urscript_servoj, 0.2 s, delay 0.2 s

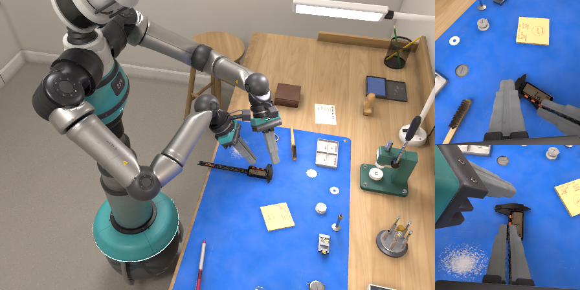R joints 50 21 -63 108 -158 94 65, 480 -22 46, 59 0 -81, 0 -100 0, 3. L joints 53 20 -50 81 -123 68 -10, 549 -17 55, 37 -49 -79, -79 -61 1, 0. Torso joints 255. Camera 575 -804 967, -17 65 -74, 97 23 -1
servoj([0.8660, 0.3710, -1.1019, 1.8770, -2.7637, 1.6489, 1.1315]) # right
rq_move(245) # right
servoj([0.9328, 0.3531, -0.8788, 1.4123, -2.1389, 1.1798, -0.1668]) # left
rq_move(255) # left
set_torso([0.255])

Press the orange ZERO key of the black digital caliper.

servoj([0.9098, 0.4019, -1.1615, 1.8527, -2.7245, 1.5953, 1.1701]) # right
rq_move(255) # right
servoj([0.9324, 0.3531, -0.8789, 1.4120, -2.1391, 1.1786, -0.1674]) # left
rq_move(251) # left
